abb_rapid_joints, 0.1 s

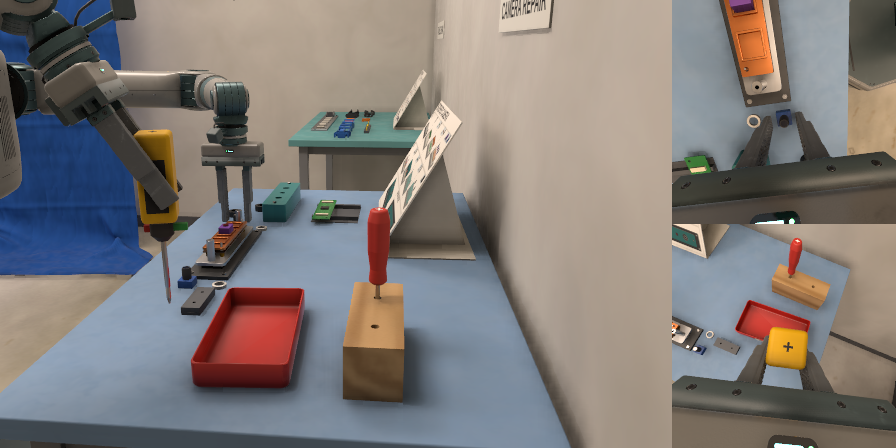R joints 109 85 -85 117 -93 83 -151, 552 -502 232, 52 4 -85, 8 -100 0, 42. L joints 87 26 -88 102 87 -91 -24, 584 74 31, 0 0 -100, -98 19 0, 40. Torso joints 570. Camera 695 -1205 402, 8 95 -30, 100 -9 0
T_ROB_R: MoveAbsJ [109.3,84.5,-85.3,117.0,-92.6,82.7,-151.4], vmax, fine, tool0;
T_ROB_R: g_MoveTo 41.9;
T_ROB_L: MoveAbsJ [87.4,25.6,-88.4,102.5,87.3,-90.8,-24.1], vmax, fine, tool0;
T_ROB_L: g_MoveTo 39.9;
Set_torso [569.8];

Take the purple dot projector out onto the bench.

T_ROB_R: MoveAbsJ [109.3,84.6,-85.2,117.0,-92.5,82.8,-151.4], vmax, fine, tool0;
T_ROB_R: g_MoveTo 32.0;
T_ROB_L: MoveAbsJ [91.0,24.7,-86.0,102.0,91.4,-94.1,-23.5], vmax, fine, tool0;
